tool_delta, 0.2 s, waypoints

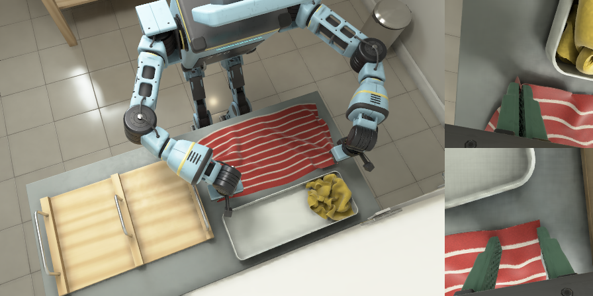R 53 1180 263, 0 100 0, -95 0 -30, 43. L 476 1167 399, 0 100 0, -93 0 -35, 3. Base. Camera 1205, 4 94 35, 100 -4 0

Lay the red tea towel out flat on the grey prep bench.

R501500508500500500500 L500500500500500500502 B500500500
